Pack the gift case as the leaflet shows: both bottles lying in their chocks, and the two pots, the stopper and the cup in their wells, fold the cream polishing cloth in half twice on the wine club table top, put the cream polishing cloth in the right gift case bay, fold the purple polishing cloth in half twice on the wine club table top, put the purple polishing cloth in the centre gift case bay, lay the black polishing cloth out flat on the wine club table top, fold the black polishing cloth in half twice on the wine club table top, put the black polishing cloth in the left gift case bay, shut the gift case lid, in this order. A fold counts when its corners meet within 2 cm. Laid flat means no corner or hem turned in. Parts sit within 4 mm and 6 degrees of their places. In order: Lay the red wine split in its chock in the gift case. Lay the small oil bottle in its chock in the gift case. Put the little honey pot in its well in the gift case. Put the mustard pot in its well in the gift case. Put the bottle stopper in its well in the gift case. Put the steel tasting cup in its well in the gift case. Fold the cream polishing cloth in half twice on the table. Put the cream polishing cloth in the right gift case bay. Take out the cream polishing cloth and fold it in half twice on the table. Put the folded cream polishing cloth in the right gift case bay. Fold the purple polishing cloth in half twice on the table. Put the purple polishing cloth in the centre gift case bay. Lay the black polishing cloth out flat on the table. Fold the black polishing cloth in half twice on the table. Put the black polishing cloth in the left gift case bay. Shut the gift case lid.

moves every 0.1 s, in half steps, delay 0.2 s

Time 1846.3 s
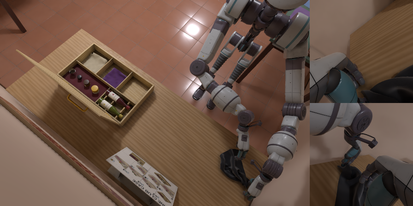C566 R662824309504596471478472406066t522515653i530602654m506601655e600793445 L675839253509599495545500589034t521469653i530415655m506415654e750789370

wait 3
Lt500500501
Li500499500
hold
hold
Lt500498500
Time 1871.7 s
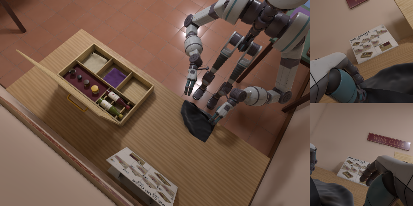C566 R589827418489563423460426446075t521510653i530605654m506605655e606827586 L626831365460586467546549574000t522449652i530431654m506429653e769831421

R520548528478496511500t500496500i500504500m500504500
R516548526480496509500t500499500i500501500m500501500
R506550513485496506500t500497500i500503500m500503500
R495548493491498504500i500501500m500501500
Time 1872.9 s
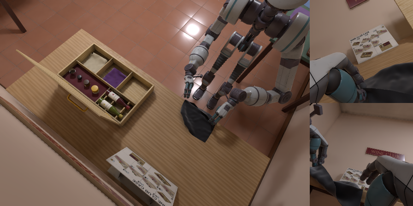C566 R590847419487542410472411463085t521505653i530610654m506611654e656840576 L626831365461586467546549574000t522449652i530431654m506429653e769831421

hold
R499500498i499501500m500501500
R498500494
R497502490
R498502487t500499500i500501500m500501500
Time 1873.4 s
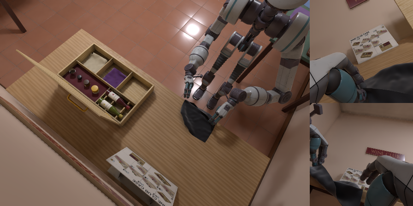C566 R590847419487542410472412463086t521505653i530611654m506611654e655841576 L626831365461586467546549574000t522449652i530431654m506429653e769831421

R498502487
R499502488
R499502488
R499502488t500499500i500501500
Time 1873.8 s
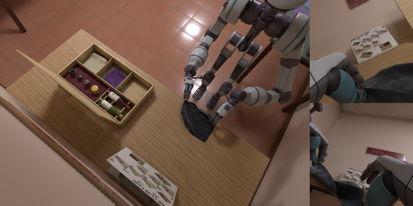C566 R589848416487542410472412463087t521504653i530612654m506612654e654841574 L626831365461586467546549574000t522449652i530431654m506429653e769831421

R498502487
R499502488502500499500
R499502488
R497502490m500501500
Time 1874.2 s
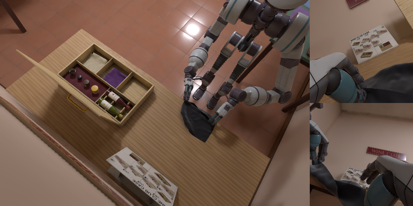C566 R589848413487542410472412463088t521504653i530612654m506612654e654842572 L626831365461586467546549574000t522449652i530431654m506429653e769831421

R497504490t500499500
R499502488
R500502490
R500502490
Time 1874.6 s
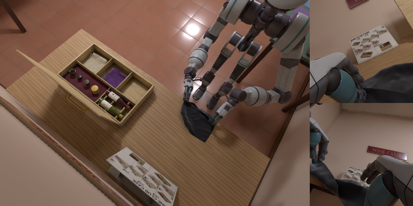C566 R589849411487543411472412462089t521503653i530613654m506613654e652843570 L626831365461586467546549574000t522449652i530431654m506429653e769831421

R497502490
R495500489
R493500490
R493500490
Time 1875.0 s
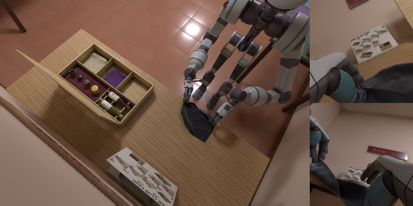C566 R588849409487543411472412462090t521503653i530613654m506613654e652843568 L626831365461586467546549574000t522449652i530431654m506429653e769831421

R493500490
R493500490
R493500490
R493500490
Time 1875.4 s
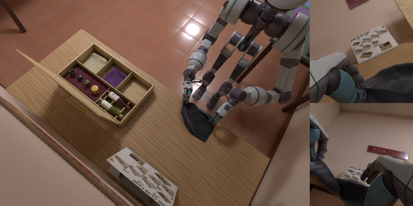C566 R587849407487543411472412462090t521503653i530613654m506613654e650844566 L626831365461586467546549574000t522449652i530431654m506429653e769831421

R493500490
R493500490t500501500i500499500m500499500
R493498490t500502500i500497500
R494496492t500506500i500495500m500498500
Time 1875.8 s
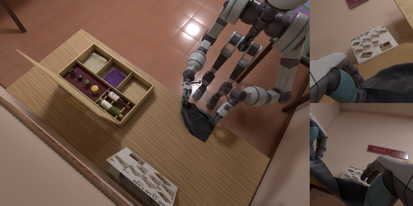C566 R585849405487543411472412462090t521503653i530613654m506613654e648844564 L626831365461586467546549574000t522449652i530431654m506429653e769831421

R494496492t500501500i500498500m500499500
R498494497t500511501i500492501m500495500
R501492502t500501500i500499500m500498500
R505492507t500504500i500496500
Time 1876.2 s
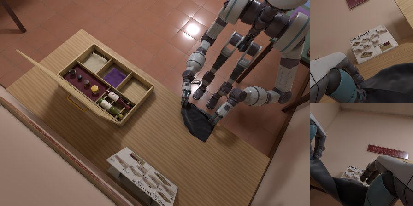C566 R584848403487543411472412462084t521506653i530609654m506611654e646845563 L626831365461586467546549574000t522449652i530431654m506429653e769831421

R506492508t500496499i500501500m500499500
R506492508t500501500i500499500m500496500
R506494508t500502500i500498500m500498500
R506496508t501512500i500491500m500496500
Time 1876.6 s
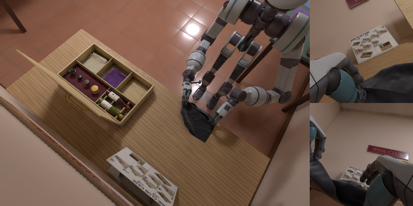C566 R585847404487543411472412462078t521509653i529605655m506609654e646844564 L626831365461586467546549574000t522449652i530431654m506429653e769831421

R507496510t500499500i501500500m500499500
R507494510t500508500i500495500m500495500
R506494508t499499500i500501500m500498500
R506494508t500503500i500497500m500499500
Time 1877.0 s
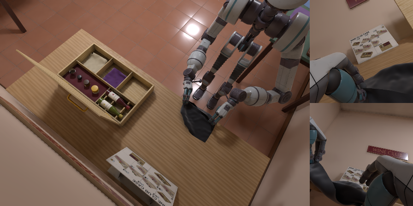C566 R586846406487543411472412462069t522514654i530601655m506605655e647844566 L626831365461586467546549574000t522449652i530431654m506429653e769831421

R506496508t501512498i500491499m500495499
R507496510t500499500i500501500m500498500
R507494507t499500500i500498500m500497500
R507492507t499497500m500496500
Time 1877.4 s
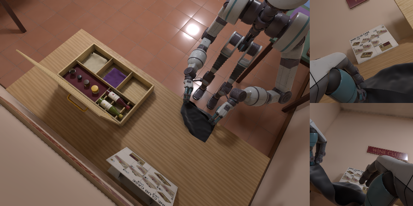C566 R588845408487543411472412462057t522521653i530595654m506601654e647843569 L626831365461586467546549574000t522449652i530431654m506429653e769831421

R506492505t500505500i500495500m500499500
R506494508t500501500i500499500m500499500
R506494508t500502500i500499500m500497500
R506492508t500503500i500497500m500495500
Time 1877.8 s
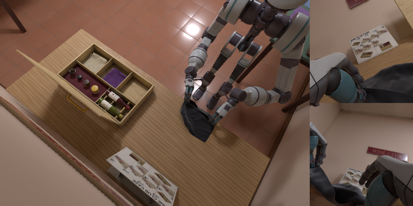C566 R589843409487543411472412462055t521521653i530595655m506598654e648843570 L626831365461586467546549574000t522449652i530431654m506429653e769831421

R505490507t500504500i500495500
R505490507t500504500m500495500
R503492505t500504500m500499500
R503492505t501512498i500492498m500496499
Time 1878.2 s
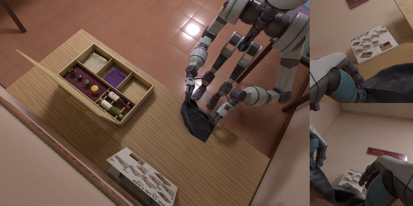C566 R590841411487543411472412462049t521524653i530591655m506594654e648842572 L626831365461586467546549574000t522449652i530431654m506429653e769831421

R503492505t500501500i500497500m500498500
R503492505t500502500i500497500m500496500
Rm500497501
Rt500504500i500497500m500499500
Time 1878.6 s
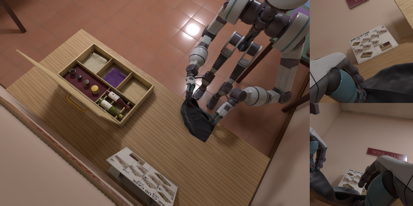C566 R591840412487543411472412462038t522530653i530586654m506590654e648841574 L626831365461586467546549574000t522449652i530431654m506429653e769831421

Rt501517497i500489498m500496499
Rt499500500i500501500m500498500
Rt499496501
hold
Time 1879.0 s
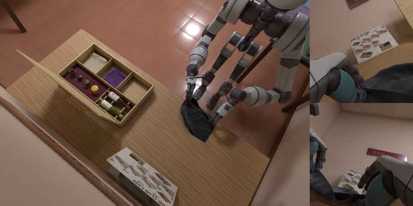C566 R591839412487543411472412462026t522538652i530580653m506587654e648841575 L626831365461586467546549574000t522449652i530431654m506429653e769831421

hold
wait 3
Rt501502499i500501500
R500502500i500497500m500498500
R500504500t501505499i500499500m500499500
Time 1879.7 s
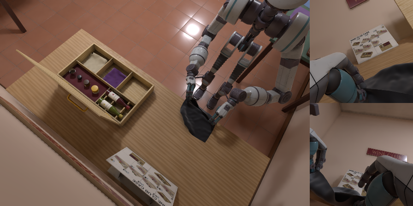C566 R591839412487543411472412462036t521530654i530586654m506586654e648841575 L626831365461586467546549574000t522449652i530431654m506429653e769831421

R500506500t500501500i500500501
R500506500t500503500i500498500m500496500
R500504503t500502501i500496500m500495500
R500504503i500494500
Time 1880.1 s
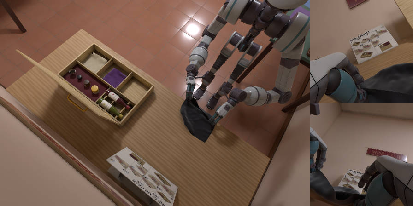C566 R591840412487543411472412462032t522533653i530586655m506585654e649841574 L626831365461586467546549574000t522449652i530431654m506429653e769831421

R500504503t500503500i500495500m500495500
R501504502t500505500i500495500m500495500
R501504502i500494500m500495500
R501506502t500504500i500495500m500495500
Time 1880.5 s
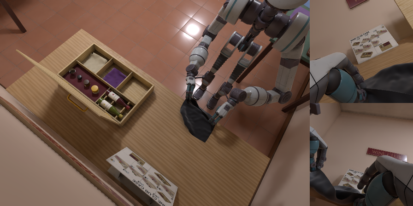C566 R591841413487543411472412462023t522536653i530580655m506579654e649841574 L626831365461586467546549574000t522449652i530431654m506429653e769831421

R501506502t499504500i500495500
R501504502t500502500i500498500m500499500
R501504502t500507498i500495498m500498499
R501504502t501511497i500493498m500496499
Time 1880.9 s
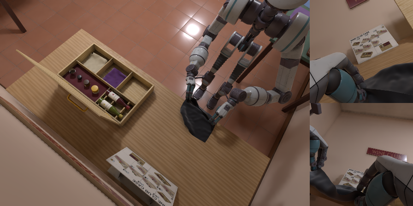C566 R591842413487543411472412462012t521541653i530573655m506573654e650841574 L626831365461586467546549574000t522449652i530431654m506429653e769831421

R501504502t501511497i500493498
R503504500m500497499e515502494
Rt500505498i500496499m500498499e513502494
hold
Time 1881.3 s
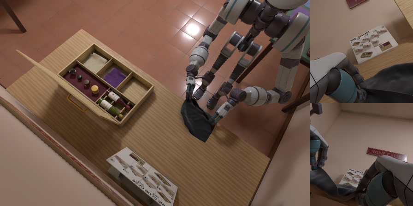C566 R591843414487543411472412462000t522549651i530568653m506570654e651841574 L626831365461586467546549574000t522449652i530431654m506429653e769831421

hold
hold
Rt501505499
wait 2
Ri500495498m500499500
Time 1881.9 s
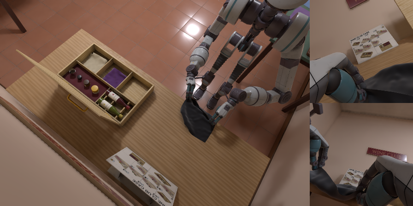C566 R592843413487543411472412462000t522550651i530568654m506568653e653841574 L626831365461586467546549574000t522449652i530431654m506429653e769831421

hold
hold
Rt501505499m500499500
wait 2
R497496500t501505498i499494498 L500498500498500501500
R495490496504502499500m500498499 L500494500495502503500
R493482493508502497500 L500488500492502506500
R493476493510502493500 L502486499491504509500
R491474494510502493500m500499500 L502484499491504509500
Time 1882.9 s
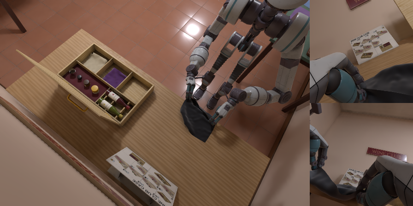C566 R591842413486544411471412461000t521551651i530568654m506568653e651841574 L626831365460585466546551573000t522449652i530431654m506429653e769831422

R491474494511502495500 L502484499490506510500
R491474491511502495500 L500484497490506510500
R490474490513502494500 L502486496490504510500
R489474491513502494500 L502484496490504510500
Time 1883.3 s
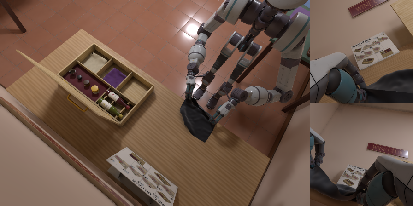C566 R589838412487551415467417456000t521550651i530568654m506567653e635839579 L626827364454580462545558568000t522449652i530431654m506429653e772831423

R487474492511502495500 L500486500490506510500
R489474491510502493500 L502484499490506510500
R489472488510502493500 L502482499490504510500
R487466485513500494500 L499478496493504507500e507494495
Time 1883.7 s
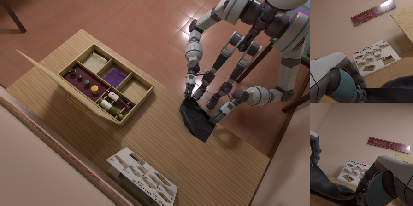C566 R587833410488558419463422449000t521550651i530568654m506567653e615834580 L625824364447574458543566562000t522449652i530431654m506429653e775831425

R482460481513500494500 L494474492500504503500
R477456475513502494500e394456465 L491466484504502499500
R478452469515502494500e400458453 L490462483509502496500
R474446467515502494500e405456445 L491456480513502494500
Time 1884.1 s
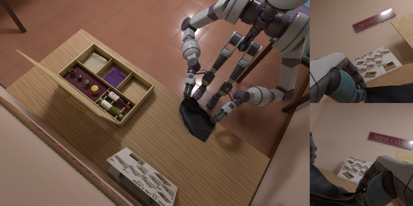C566 R584826407491565424459428444000t521550651i530568654m506567653e596827577 L625819363443569457542570557000t522449652i530431654m506429653e777830425

R474444467514502492500e413458444 L489454478513502491500
R472442468513502494500 L488456479513502491500t500498499i500502499m500501500
R472440468513502494500 L489456481513502491500t501497499i500503499
R471440466514500495500 L489454481514502492500t501496499m500502500
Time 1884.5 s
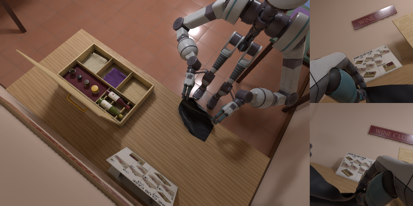C566 R580816401493572431454436438000t521550651i530568654m506567653e578819566 L623811359445575463545564562000t522449652i530431654m506429653e774824412

R470440465514500492500 L488454479514500492500t501495499i500504499
R470442465514502492500 L488456476513500494500t501494498
R472444464514502492500e451460431 L487456475511502492500t501494498i500505498m500501499
R476446463513502494500e457462432 L487456475511502492500i500504499
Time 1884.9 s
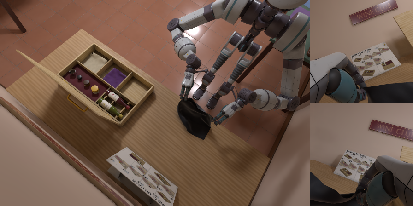C566 R574805394495579438451444433000t521550651i530568654m506567653e565811554 L621802355449581470549555567000t522448651i530431654m506431654e768818400

R477448465512502496500 L484454474511500492500t500496499
R477452467511500495500 L482456471511500495500t500495499
R476450470509500496500 L480454468509500496500t501496499m500500501e460464455
R476454470509500496500 L477456467508500494500t501498499i499503499e460462457
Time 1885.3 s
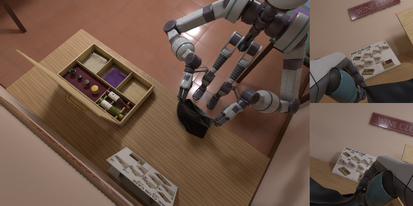C566 R569794387498584446447453429000t521550651i530568654m506567653e556804540 L618794350454586477552547571000t522447651i530431654m506432653e760812390

R478458469509502496500 L477456467508500494500t501501500i500502499m500499501e455464461
R474458467509502496500 L477456467508502494500t501499500i500503499
R475460469509500496500 L477460467508502494500t501500500i500502499
R475452469508500497500 L477458467509500496500t501498500
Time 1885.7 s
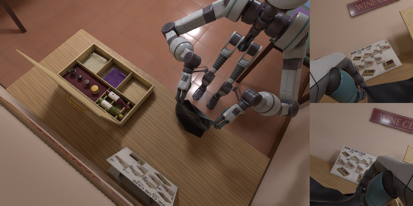C566 R564785381501588452446460426000t521550651i530568654m506567653e551798529 L613784344457589483554540574000t521448651i530431654m506431654e751804382

R475454471508502497500 L477458467509500496500t501497499i500502499m500501499
R472456471508502497500 L477458467507500495500t501498500i500502500
R474458470508500494500 L478456466507500495500
R476458470509500496500 L480458468508500494500t501499500i500501500m500500501
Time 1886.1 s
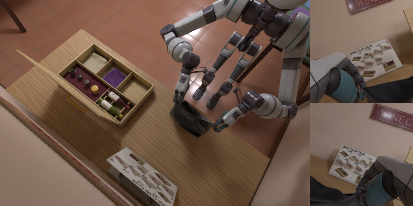C566 R559776375503591458444466424000t521550651i530568654m506567653e548791517 L609776338460591489556533576000t521448652i530432654m506431654e742798375

R476460470509502496500 L480458468508500494500
R476464470508502497500 L481462469507500495500i500502499
R476468470 L481468469505500497500
R478472472503500498500e494470467 L480472472
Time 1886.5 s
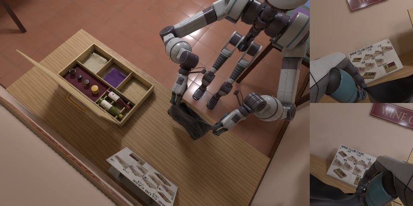C566 R554768369506593464443473422000t521550651i530568654m506567653e547785507 L605768331464593494557527577000t521448652i530431654m506431654e733790370

R479478473 L482476471502500499500
R477480475 L482480471
R480482472500500500500 L480482472
R480482472502500499500 L480484472500500500500
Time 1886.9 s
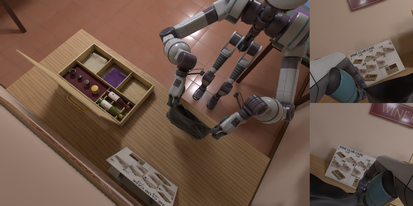C566 R549762363508594467442477422000t521550651i530568654m506567653e546779499 L601762325466594497558523578000t521449652i530432654m506431654e726784367

R480482475 L480484472502498499500
R478482476 L480484472
R479482473500500500500 L479484473502500499500t501497499
R483484476502500499500 L482486478t501498500
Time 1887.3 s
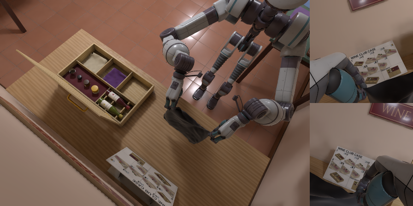C566 R545759358508594468442478421000t521550651i529568654m506567653e546775494 L597758319467594498558522578000t521449652i530432654m506431654e721780365

R487488482 L488490484
R493494490 L493494490
Lm500501500
hold
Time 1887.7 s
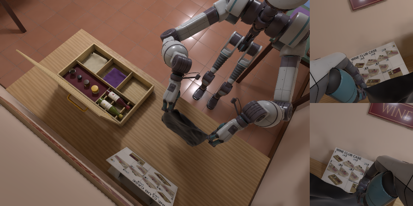C566 R541756353509595469442480421000t521550651i529568654m506567653e547771489 L593756315468595499558521579000t521448653i530432654m506431654e716777364

hold
Lt500498499i499503500
hold
hold
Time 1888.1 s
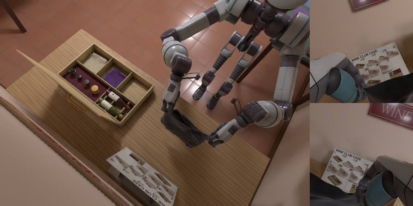C566 R541755353509594468442479421000t521550651i529568654m506567653e547771488 L593755314467594499558521579000t521448653i530432654m506432654e715776364

Lt501497499
hold
hold
R497502495 L497502495
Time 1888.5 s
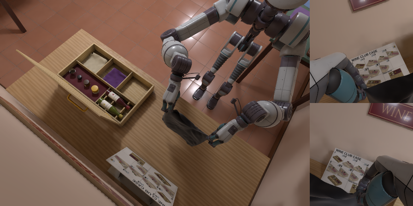C566 R541755352509594468442479421000t521550651i529568654m506567653e547771488 L593755314467594499558521579000t521449653i529433654m506432654e715776364

R489504488 L491504487
R483508480 L485508479
R477510475 L482510471e489488498
R474514470 L480512468
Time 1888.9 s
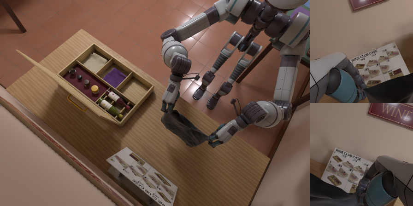C566 R540756352509594468442479421000t521550651i530568654m506567653e547771487 L592755313467594499558521579000t521449653i529433654m506432654e715776364

R474512470 L480510468
R474514470 L480514468t501495499i500503499m500501500
R475512471 L480514468t501496499i500502499
R477514475 L479514471
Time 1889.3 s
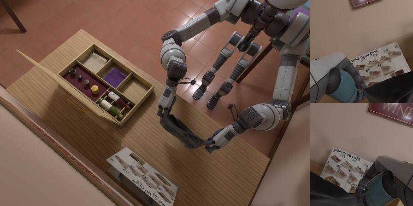C566 R535758346509595469442480421000t521550651i529568654m506567653e548770484 L588758307468595499558521579000t521449653i529433654m506432654e711773364

R479516478 L483516473i500503499
R483520480 L487518478
R487520485 L490520483
R489524488 L491522487
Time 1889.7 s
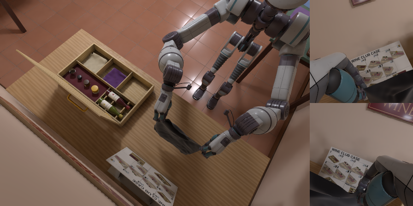C566 R530761340509595469442480421000t521550651i529568654m506567653e550769480 L584761301468595499558521579000t521448653i530432654m506433654e707772365

R487524489 L492524486
R491522491 L492520489
R493516493 L496514491
R497510495 L499508496
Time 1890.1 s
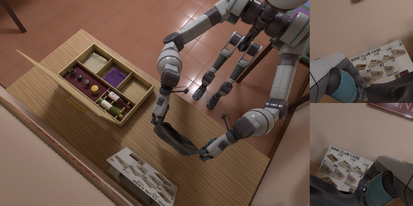C566 R528766337509594469442479421000t521550651i530568654m506567653e551770478 L582765297467594499558521579000t521448653i530432654m506433654e706773365

hold
hold
hold
hold
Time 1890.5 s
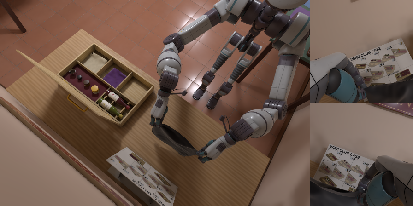C566 R527768336509594469442479421000t521550651i529568654m506567653e552771478 L581768296467594499558521579000t521448653i530432654m506433654e705773366

hold
R502506503e495500506 L504508502
R506514508 L507516507
R509524513 L510526510
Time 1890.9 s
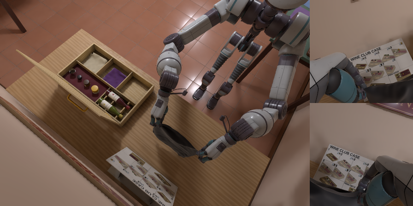C566 R527768336509594468442479421000t521550651i530568654m506567653e552771478 L581767296467594499558521579000t521448653i530432654m506433654e705773366

R512530514 L509530513
R512532514 L510534515
R513534515 L509534516
R514534520 L513534518
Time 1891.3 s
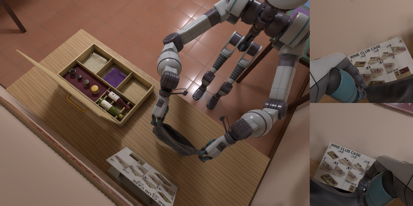C566 R528772338509594468442479421000t521550651i530568654m506567653e551774481 L583772298467594499558521579000t521448653i530432654m506433654e708777366

R517536524 L516534523501500502500e532528507
R520536528498500501500 L522538528500500503500e540532508
R525536529 L524538530
R526536530498500501500 L523538533498500501500
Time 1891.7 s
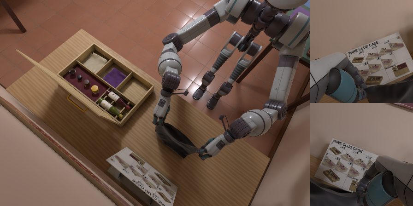C566 R531779342509594468442479421000t521550651i529568654m506567653e551779486 L586779302467594499558521579000t521448653i530432654m506433654e713783368

R526538533498500501500 L523538533498500501500
R524536534497500502500 L523536533498500501500
R526536533e500526544 L523536533498500501500
R524536534498500501500e498522543 L525536531497500502500
